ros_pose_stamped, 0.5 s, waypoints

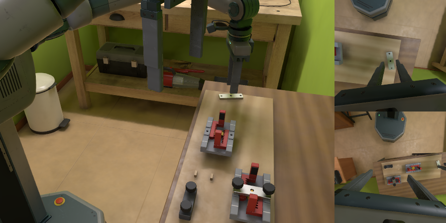R 596 88 351, 0 0 -100, 0 100 0, 128. L 551 537 61, 0 0 -100, -54 84 0, 42. Base. Camera 836 -337 608, -42 69 -59, 85 52 -1
right_pose: {position: {x: 0.5963, y: 0.0883, z: 0.3511}, orientation: {x: 0.000, y: -1.000, z: 0.001, w: 0.001}}
right_gripper: {position: 0.1280}
left_pose: {position: {x: 0.5514, y: 0.5373, z: 0.0608}, orientation: {x: 0.283, y: -0.959, z: 0.002, w: 0.000}}
left_gripper: {position: 0.0417}
base: {forward: 0.0000, left: 0.0000, turn_left: 0.000}

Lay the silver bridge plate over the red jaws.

right_pose: {position: {x: 0.5963, y: 0.0885, z: 0.3511}, orientation: {x: 0.000, y: -1.000, z: 0.001, w: 0.000}}
left_pose: {position: {x: 0.5521, y: 0.5390, z: 0.0266}, orientation: {x: 0.287, y: -0.958, z: -0.002, w: 0.002}}
